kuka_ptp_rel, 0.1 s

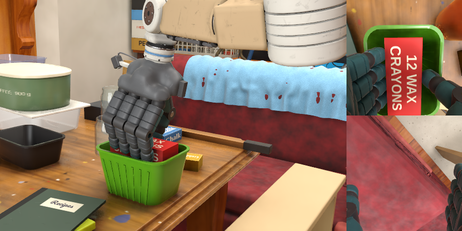R joints 56 16 63 19 -116 -80, 662 -242 144, 0 0 -100, 0 100 0, 156, tips 0 -96 181, 43 93 184, 14 93 184, -14 93 184, -43 93 184. L joints 8 77 71 -109 82 -61, 429 746 122, 13 13 -98, 72 -70 0, 57, tips 0 42 180, 43 -41 183, 14 -41 183, -14 -41 183, -43 -41 183. Torso joints 477. Camera -378 856 388, 95 -20 -25, -20 -98 3

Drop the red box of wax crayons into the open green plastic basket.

L: PTP_REL {A1 -0.06, A2 1.28, A3 0.49, A4 1.18, A5 0.49, A6 0.34}
L: GRIP(60.7)
L: SET_thumb({thumb_x 0.0, thumb_y 1.2, thumb_z 0.1})
L: SET_index({index_x 0.0, index_y -1.2, index_z 0.0})
L: SET_middle({middle_x 0.0, middle_y -1.2, middle_z 0.0})
L: SET_ring({ring_x 0.0, ring_y -1.2, ring_z 0.0})
L: SET_little({little_x 0.0, little_y -1.2, little_z 0.0})
